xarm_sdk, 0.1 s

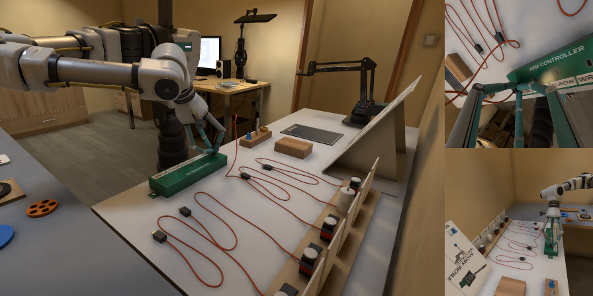R 371 -145 56, -1 49 -87, -87 -43 -23, 5, tips 0 -12 198, 1 0 197, -11 7 199. Camera 822 -641 358, -58 71 -40, 77 64 1
arm.set_servo_cartesian([371.4, -145.3, 56.1, -165.0, 25.3, -56.9])
arm.set_gripper_position(22)
arm.move_thumb(0.0, -11.6, 198.1)
arm.move_index(0.9, 0.3, 196.9)
arm.move_middle(-11.3, 7.5, 199.0)

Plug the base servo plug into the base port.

arm.set_servo_cartesian([371.6, -145.2, 47.0, -165.0, 25.4, -56.9])
arm.set_gripper_position(95)
arm.move_thumb(-2.0, 13.5, 187.2)
arm.move_index(-6.9, -4.7, 194.0)
arm.move_middle(16.0, -21.2, 181.0)
